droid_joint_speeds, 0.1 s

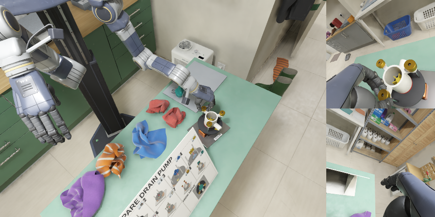R joints -38 83 23 81 -44 -116 -9, 543 -59 528, 0 0 -100, 100 0 0, 96, tips 15 -12 123, 21 106 124, 4 106 125, -13 107 122, -28 104 102. L joints 53 24 -39 89 -12 -82 45, 480 449 142, -1 1 -100, -51 -86 0, 15, tips 24 -32 124, 23 -64 126, 6 -59 123, -10 -41 58, -21 -41 53. Torso joints 762. Base. Camera 929 82 966, -54 20 -82, 44 90 -7

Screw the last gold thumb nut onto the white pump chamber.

[0.01, 0.01, 0.01, -0.02, 0.00, 0.01, 0.00, 0.00, 0.000, 0.000, 0.000, 0.000, 0.000, 0.000, 0.000, 0.000, 0.000, 0.000, 0.000, 0.000, 0.000, 0.000, 0.000, 0.25, -0.06, -0.04, 0.10, 0.41, 0.28, -0.85, 0.99, 0.000, 0.000, 0.000, 0.000, 0.000, 0.000, 0.000, 0.000, 0.000, 0.000, 0.000, 0.000, 0.000, 0.000, 0.000, -0.003, 0.000, 0.000, 0.00]
